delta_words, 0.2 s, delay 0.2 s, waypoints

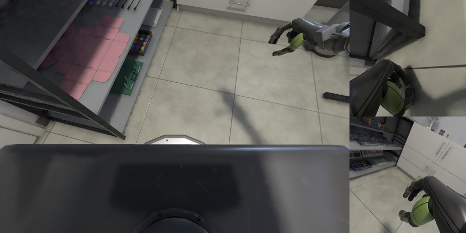R 352 379 412, -26 94 23, -8 -26 96, 29, tips 15 25 125, 23 69 125, 6 69 125, -10 40 66, -22 39 59. L -413 952 101, -37 91 -17, 44 0 -90, 0, tips 18 -34 106, 19 -55 108, 6 -43 69, -10 -40 61, -21 -40 56. Base. Head 0 69. Camera 951, 0 93 37, 100 0 0

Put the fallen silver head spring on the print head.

R left 1 tipaway 0t500500500i500500500m499499500r500500499l500500500 L up 4 tipaway 0t500497498i500503499m500500495r500499496l500499497 B500500499 E501500
